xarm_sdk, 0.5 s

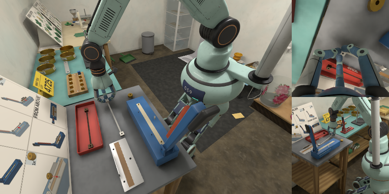R 455 -184 32, 0 0 -100, 15 99 0, 5, tips 0 -5 142, 12 4 145, -12 4 144. Base. Camera 586 342 498, -42 -61 -67, -81 58 -2
arm.set_servo_cartesian([454.6, -184.0, 32.2, 180.0, 0.0, 171.6])
arm.set_gripper_position(28)
arm.move_thumb(0.0, -5.1, 142.3)
arm.move_index(12.5, 4.1, 144.5)
arm.move_middle(-12.3, 3.7, 144.3)
base.move(0.0, 0.0, 0.0)

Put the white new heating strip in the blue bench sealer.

arm.set_servo_cartesian([454.5, -183.9, 35.7, 180.0, -0.1, 171.5])
arm.set_gripper_position(87)
arm.move_thumb(0.0, 4.9, 136.3)
arm.move_index(-20.5, -4.9, 120.6)
arm.move_middle(19.8, -4.1, 121.3)
base.move(-0.1, 0.1, 0.0)
